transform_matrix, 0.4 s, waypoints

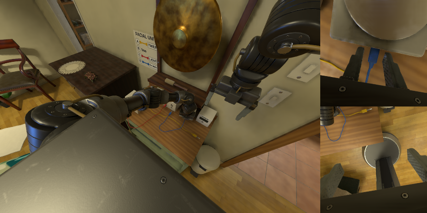R 456 9 467, 0 0 -100, 0 -100 0, 110. L 620 172 45, 25 5 -97, 23 -97 0, 34. Base. Camera 109 46 798, 49 38 -78, 61 -79 0
right matrix: 1.000 0.000 0.000 0.456 0.000 -1.000 0.000 0.009 0.000 0.000 -1.000 0.467; gripper: 0.110
left matrix: 0.941 0.226 0.253 0.620 0.220 -0.974 0.055 0.172 0.259 0.004 -0.966 0.045; gripper: 0.034
base: 0.000 0.000 0.000

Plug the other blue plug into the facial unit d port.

right matrix: 1.000 0.000 0.000 0.457 0.000 -1.000 -0.001 0.009 0.000 0.001 -1.000 0.467
left matrix: 0.936 0.227 0.270 0.615 0.217 -0.974 0.064 0.170 0.277 -0.001 -0.961 0.057
